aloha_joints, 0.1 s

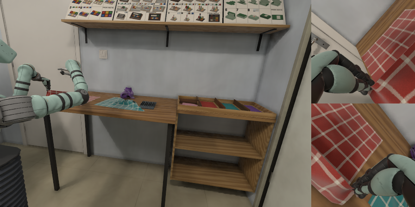R joints 104 39 -30 75 106 -140 93, 691 -127 904, -21 -1 -98, 98 3 -21, 0, tips 12 40 104, 19 41 105, 2 39 105. L joints 86 3 11 101 44 -142 60, 683 123 903, 21 -1 -98, -98 1 -21, 0, tips 11 -41 104, 19 -41 105, 2 -40 106. Torso joints 53. Base. Camera -327 -856 1158, 95 14 -27, 16 -99 6
[1.499, 0.044, 0.188, 1.771, 0.761, -2.476, 1.044, 0.00, 0.011, -0.041, 0.104, 0.019, -0.041, 0.105, 0.002, -0.040, 0.106, 1.811, 0.682, -0.526, 1.308, 1.845, -2.447, 1.618, 0.00, 0.012, 0.040, 0.104, 0.019, 0.041, 0.105, 0.002, 0.039, 0.105, 0.053, 0.000, 0.000, 0.000]

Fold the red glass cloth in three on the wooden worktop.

[1.487, 0.047, 0.179, 1.793, 0.757, -2.466, 1.040, 0.00, 0.015, -0.061, 0.095, 0.016, -0.026, 0.098, 0.005, -0.031, 0.101, 1.811, 0.682, -0.526, 1.308, 1.846, -2.448, 1.618, 0.00, 0.015, 0.063, 0.094, 0.015, 0.026, 0.099, 0.004, 0.033, 0.101, 0.053, 0.000, 0.000, 0.000]
